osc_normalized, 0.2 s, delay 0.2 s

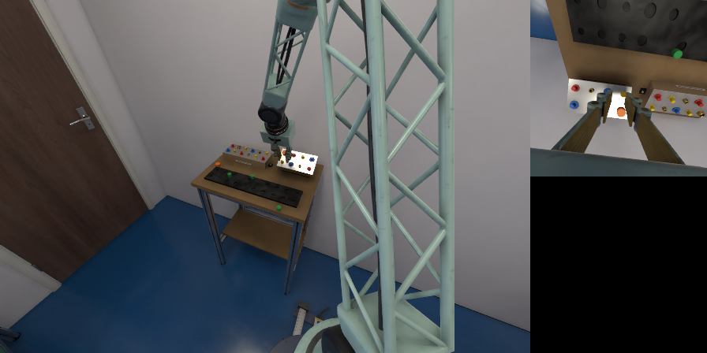R 767 -189 1004, 35 -33 -88, 70 71 0, 32. Base. Head -21 39. Camera 60 179 1523, 72 -28 -63, -36 -93 0

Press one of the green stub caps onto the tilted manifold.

[-0.195, 0.092, -0.045, 0.073, 0.075, 0.001, 0.64, 0.000, 0.000, 0.000, 0.000, 0.000]
